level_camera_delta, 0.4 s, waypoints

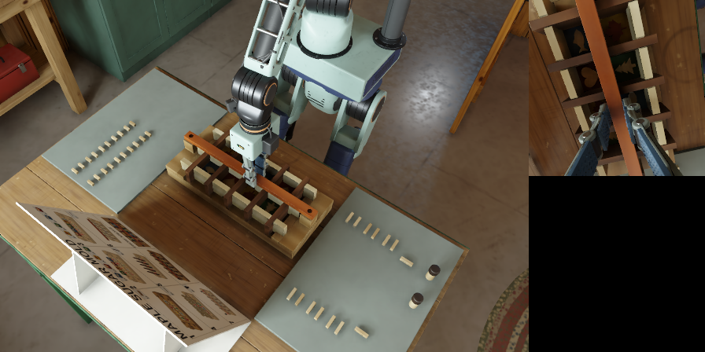R -14 899 627, 0 100 0, 60 0 80, 21. Base. Camera 999, 1 82 57, 100 -1 0

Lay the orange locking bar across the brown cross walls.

R500501500500500501515
